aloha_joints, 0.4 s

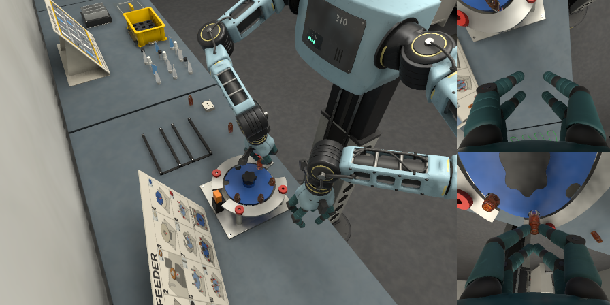R joints 65 8 -96 89 -97 90 -30, 307 18 975, -32 -13 -94, 38 -92 0, 9, tips 18 -11 131, 19 14 131, -19 5 131, -19 -7 131. L joints 65 77 -86 128 72 -77 35, 352 281 1031, 0 0 -100, -95 31 0, 28, tips 19 22 131, 19 -22 132, -19 -22 131, -19 22 131. Torso joints 876. Base. Camera 718 538 1753, -31 -57 -76, -87 50 -2
[1.128, 1.351, -1.506, 2.239, 1.264, -1.347, 0.605, 0.25, 0.019, 0.022, 0.131, 0.019, -0.022, 0.132, -0.019, -0.022, 0.131, -0.019, 0.022, 0.131, 1.139, 0.146, -1.684, 1.553, -1.694, 1.566, -0.521, 0.08, 0.018, -0.011, 0.131, 0.019, 0.014, 0.131, -0.019, 0.005, 0.131, -0.019, -0.007, 0.131, 0.876, 0.000, 0.000, 0.000]

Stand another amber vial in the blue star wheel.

[1.128, 1.351, -1.506, 2.239, 1.264, -1.347, 0.605, 0.25, 0.019, 0.022, 0.131, 0.019, -0.023, 0.132, -0.019, -0.021, 0.131, -0.019, 0.021, 0.131, 1.131, 0.142, -1.691, 1.540, -1.701, 1.558, -0.528, 0.00, 0.018, -0.006, 0.129, 0.019, 0.007, 0.128, -0.019, -0.005, 0.127, -0.019, 0.003, 0.127, 0.876, 0.000, 0.000, 0.000]
